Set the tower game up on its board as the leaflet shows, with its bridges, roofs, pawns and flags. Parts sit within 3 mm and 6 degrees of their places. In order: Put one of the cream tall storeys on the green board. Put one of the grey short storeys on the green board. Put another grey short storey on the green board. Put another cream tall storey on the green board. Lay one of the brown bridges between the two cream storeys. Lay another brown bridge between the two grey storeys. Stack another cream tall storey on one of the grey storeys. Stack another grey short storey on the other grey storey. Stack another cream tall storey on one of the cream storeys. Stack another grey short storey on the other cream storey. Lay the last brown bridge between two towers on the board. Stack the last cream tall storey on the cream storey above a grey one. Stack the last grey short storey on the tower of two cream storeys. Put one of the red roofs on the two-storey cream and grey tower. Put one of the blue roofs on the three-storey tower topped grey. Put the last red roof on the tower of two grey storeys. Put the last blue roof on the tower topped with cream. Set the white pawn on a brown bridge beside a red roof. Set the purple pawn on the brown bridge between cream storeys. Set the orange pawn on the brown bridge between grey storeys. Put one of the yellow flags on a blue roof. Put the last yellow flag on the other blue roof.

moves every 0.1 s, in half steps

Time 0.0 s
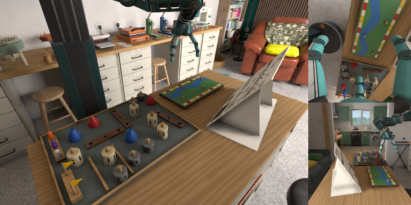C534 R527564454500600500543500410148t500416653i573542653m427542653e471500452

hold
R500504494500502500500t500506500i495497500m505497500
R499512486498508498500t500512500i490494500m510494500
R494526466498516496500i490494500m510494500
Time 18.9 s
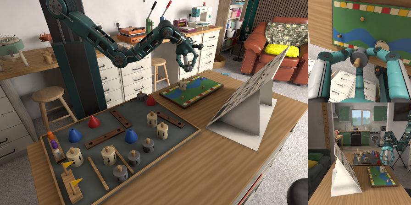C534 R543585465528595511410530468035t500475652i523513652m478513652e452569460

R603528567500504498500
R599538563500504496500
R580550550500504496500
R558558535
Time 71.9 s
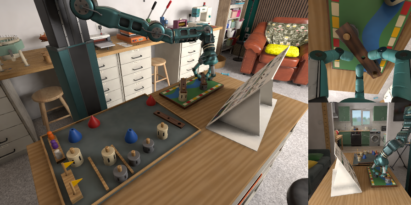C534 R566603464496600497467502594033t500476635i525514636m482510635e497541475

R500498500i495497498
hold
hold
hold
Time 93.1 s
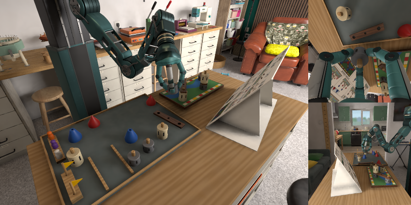C534 R514575393518597486506513599035t500475652i522513652m477513652e469573438

R570496617500480494500
R569498615502480494500
R569500615504480496500
R569504615504480500500
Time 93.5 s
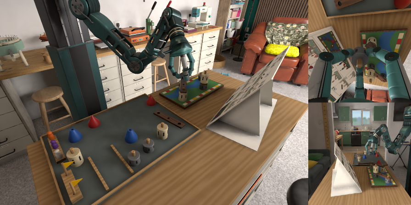C534 R529575419523597490491513599035t500475652i522513652m477513652e475573452

R572506617504480504500
R572506617506480506500
R569508615506480508500
R567512613504480510500
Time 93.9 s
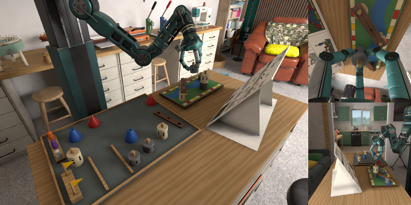C534 R545576444520598496476509597035t500475652i522513652m477513652e482567464

R569514613503480512500i488493495m513492494
R571520613503482514500
R571526609503482514500
R560538593501484514500
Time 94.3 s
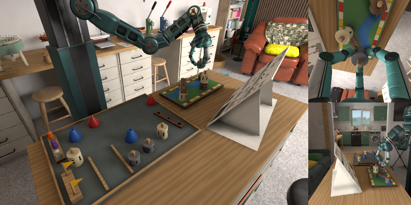C534 R559581468509600499463504593035t500475652i522513652m477513652e490555476

R548548574501486514500
R528544543500492510500
R511534514500498506500
R502522500
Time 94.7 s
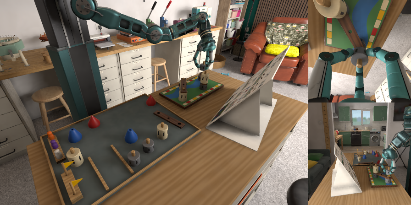C534 R566589479500600499457501590035t500475652i522513652m477513652e494544482

R500510498502500500500t500510496i490494496m511493495
R498504498t500508497i492496497m509494496
Rm509494496
Rm509494496
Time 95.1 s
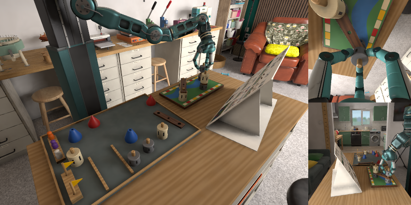C534 R565592479500600500457500590035t500475652i522513652m477513652e494545481

Rm509494496
hold
R500504498
R498508498
R498510498
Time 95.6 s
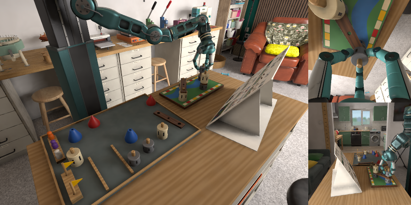C534 R565593478500600500457500590035t500475652i522513652m477513652e494546481

R500510500
R500510500m509493496
R498510500m509493496
R498510500m509493496
